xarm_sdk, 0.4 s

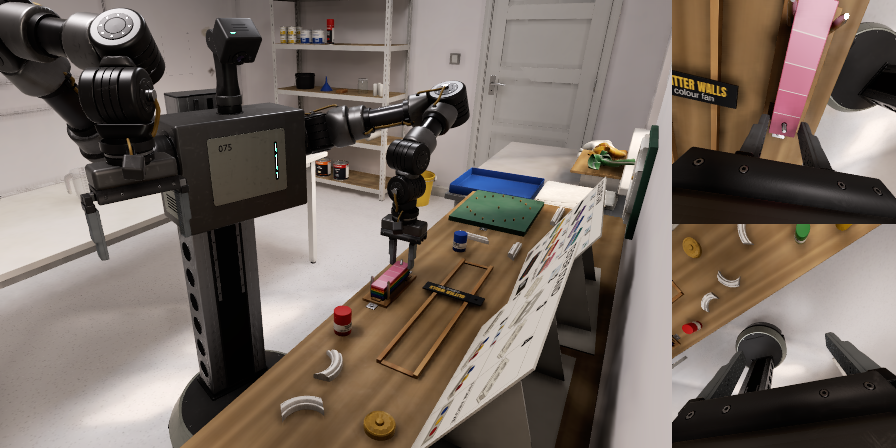R 472 -365 334, 0 0 -100, 0 -100 0, 110. L 414 275 53, 0 0 -100, -95 -31 0, 41. Base. Camera 1125 -531 622, -71 58 -40, 63 77 0
right.set_servo_cartesian([471.7, -365.0, 334.2, -180.0, 0.0, 0.0])
right.set_gripper_position(850)
left.set_servo_cartesian([414.3, 275.4, 52.5, -180.0, -0.2, -72.0])
left.set_gripper_position(316)
base.move(0.0, 0.0, 0.0)

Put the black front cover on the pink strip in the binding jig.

right.set_servo_cartesian([472.0, -365.1, 334.0, -180.0, 0.0, 0.0])
left.set_servo_cartesian([415.3, 274.9, 51.4, -180.0, -0.1, -72.0])
left.set_gripper_position(373)
base.move(-0.1, 0.0, 0.0)
